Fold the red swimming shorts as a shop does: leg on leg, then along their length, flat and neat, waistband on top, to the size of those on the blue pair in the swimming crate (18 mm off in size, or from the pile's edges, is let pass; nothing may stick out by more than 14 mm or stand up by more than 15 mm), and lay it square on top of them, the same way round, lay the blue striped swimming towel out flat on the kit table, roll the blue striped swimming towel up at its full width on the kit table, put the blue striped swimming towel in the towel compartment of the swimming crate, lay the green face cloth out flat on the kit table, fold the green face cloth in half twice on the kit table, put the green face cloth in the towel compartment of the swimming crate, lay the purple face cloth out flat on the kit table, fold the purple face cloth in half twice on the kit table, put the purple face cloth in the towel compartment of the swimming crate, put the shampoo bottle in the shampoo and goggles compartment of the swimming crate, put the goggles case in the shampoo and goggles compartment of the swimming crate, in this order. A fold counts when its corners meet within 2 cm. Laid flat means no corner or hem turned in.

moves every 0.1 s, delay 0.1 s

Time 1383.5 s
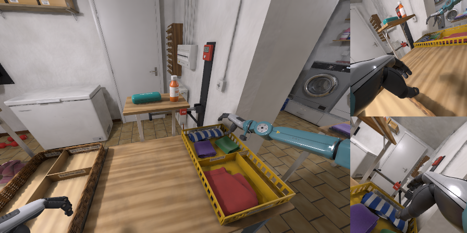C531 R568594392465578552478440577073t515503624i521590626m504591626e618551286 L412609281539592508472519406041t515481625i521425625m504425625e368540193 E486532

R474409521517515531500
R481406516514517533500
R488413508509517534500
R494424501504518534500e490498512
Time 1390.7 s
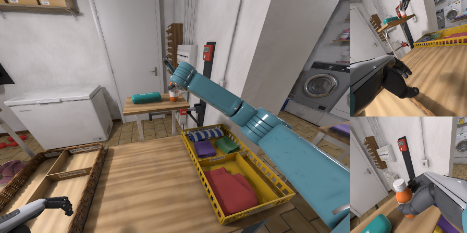C531 R498541394446556563576500565045t515517624i521578625m504575626e562546317 L412609281539592508472519406041t515481625i521425625m504425625e368540193 E486532

Rt501520496i500487498m500495498
Rt501520496i500487498m500493498
Rt501520496i499486498m500491498
hold
Rt501520495
Ri500487497
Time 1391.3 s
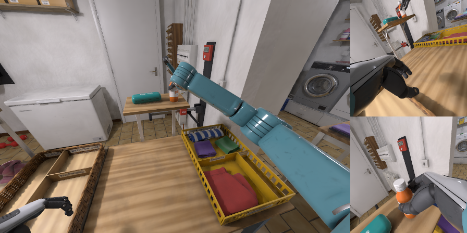C531 R498541394446556563576500565039t515520624i521574625m504574625e562546317 L412609281539592508472519406041t515481625i521425625m504425625e368540193 E486532

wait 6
R501493499e502493500
R502486498
R503483497
R502486497
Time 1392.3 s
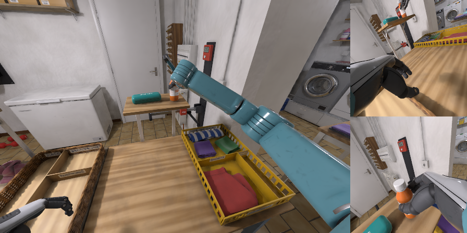C531 R498538394446556563576500565039t515520624i521574625m504574625e563543317 L412609281539592508472519406041t515481625i521425625m504425625e368540193 E486532

R502491498
R501494499
hold
hold
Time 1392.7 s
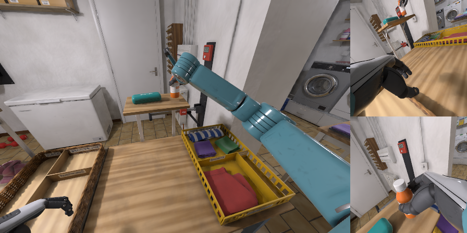C531 R499534393446556563576500565039t515520624i521574625m504574625e563542317 L412610281539592507472519406041t515481625i521425625m504425625e367540193 E486532

hold
R515498490
R530496480
R538496477
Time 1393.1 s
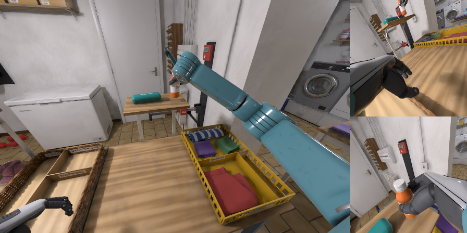C531 R501534392446556563576500565039t515520624i521574625m504574625e565543317 L412610281539592507472519406041t515481625i521425625m504425625e368540193 E486532

R536498479e536503492
R534499481t503521495e536502490
R534500483e533503489
R534502485e532504487
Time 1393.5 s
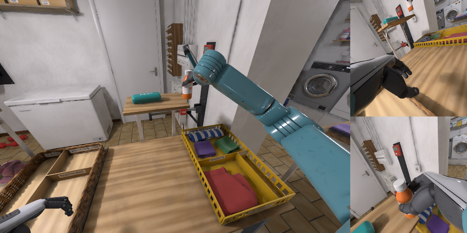C531 R516532383446556563576499565039t515520624i521574625m504574625e581544314 L412609281539592507472519406041t515481625i521425625m504425625e368540193 E486532

R533504486e531504486
R531506488e531504484
R530509489
R531511490
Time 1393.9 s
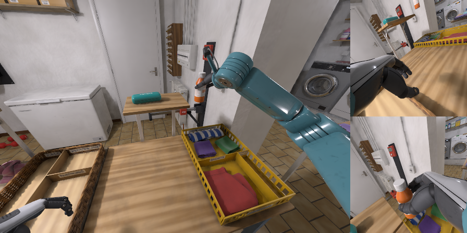C531 R530534377446556563576500565039t515520624i521574625m504574625e594546308 L412609281539592507472519406041t515481625i521425625m504425625e368540193 E486532

R531513491
R530515492
R529516492
R529516493
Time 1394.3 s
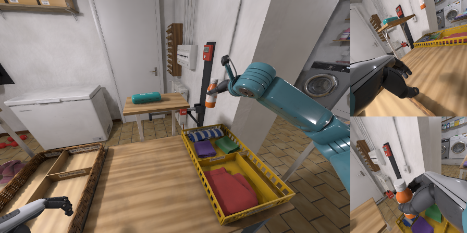C531 R542540373446556563576500565039t515520624i521574625m504574625e607549299 L412609281539592508472519406041t515481625i521425625m504425625e368540193 E486532

R530517493
R530518494
R530519494
R531521494
